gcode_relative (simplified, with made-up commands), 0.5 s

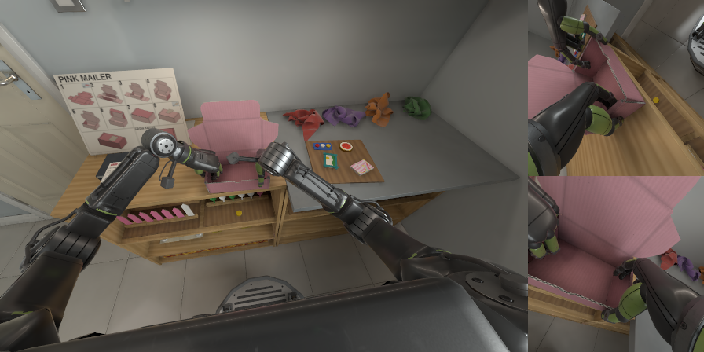R 488 -52 54, 5 12 -99, 99 -11 4, 75, tips 15 1 124, 24 91 125, 7 91 125, -10 40 66, -21 39 60. L 516 130 34, 27 13 -95, -2 99 13, 4, tips 15 -37 124, 23 -55 124, 7 -56 124, -10 -43 56, -22 -42 51. Base. Head -8 52. Camera 95 -10 542, 61 -9 -79, -14 -99 0

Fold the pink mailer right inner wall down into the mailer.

T1 G91 G1 X-0.3 Y-3.3 Z-9.8 A-8.4 B0.5 C-0.7 S73.9
T1 M100 (middle) -1.0 -0.2 0.7
T2 G91 G1 X-0.5 Y2.9 Z1.2 A-5.1 B0.2 C-0.4 S0.0
T2 M100 (thumb) -0.7 1.6 -0.4
